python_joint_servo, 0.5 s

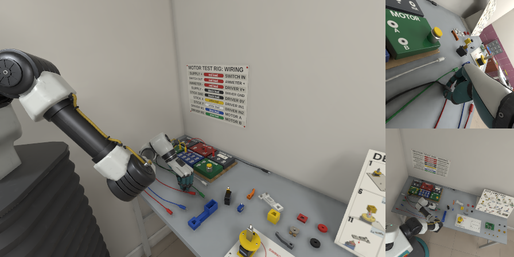R joints -17 35 95 7 -106 119, 189 -509 16, -16 9 -98, -51 -86 0, 3, tips 15 33 125, 16 59 126, 6 44 74, -10 40 66, -22 39 59. Torso joints 452. Base. Camera -459 -511 580, 91 -7 -41, -11 -99 -7
arm.servo_j([-0.293, 0.603, 1.663, 0.130, -1.847, 2.080])
arm.gripper.move(0.003)
arm.move_thumb(0.015, 0.033, 0.125)
arm.move_index(0.016, 0.059, 0.126)
arm.move_middle(0.006, 0.044, 0.074)
arm.move_ring(-0.010, 0.040, 0.066)
arm.move_little(-0.022, 0.039, 0.059)
torso.move(0.452)
base.move(0.000, 0.000, 0.000)

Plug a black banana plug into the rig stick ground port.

arm.servo_j([-0.282, 0.588, 1.631, 0.113, -1.824, 2.070])
arm.gripper.move(0.000)
arm.move_thumb(0.017, 0.044, 0.121)
arm.move_index(0.018, 0.047, 0.121)
arm.move_middle(0.006, 0.044, 0.071)
arm.move_ring(-0.010, 0.040, 0.063)
arm.move_little(-0.021, 0.039, 0.057)
